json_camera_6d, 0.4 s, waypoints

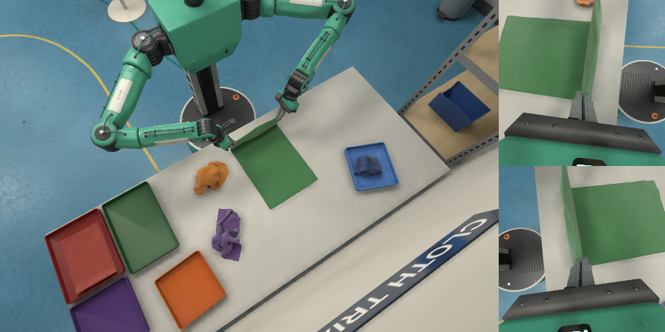R -72 -105 1240, 48 18 86, 52 74 -44, 3. L 141 -232 1284, -32 64 70, -52 -74 44, 3. Base. Camera 2015, -1 -35 -94
{"right": {"position": [-0.072, -0.105, 1.240], "rotation": [0.712, -0.653, -0.259, 0.515, 0.736, -0.439], "gripper": 0.003}, "left": {"position": [0.141, -0.232, 1.284], "rotation": [-0.796, 0.221, -0.564, -0.516, -0.736, 0.439], "gripper": 0.003}, "base": [0.000, 0.000, 0.000]}

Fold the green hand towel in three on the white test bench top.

{"right": {"position": [-0.050, -0.077, 1.218], "rotation": [0.774, -0.557, -0.302, 0.523, 0.831, -0.192], "gripper": 0.000}, "left": {"position": [0.162, -0.204, 1.263], "rotation": [-0.729, 0.317, -0.606, -0.520, -0.832, 0.190], "gripper": 0.001}, "base": [0.000, 0.000, 0.000]}
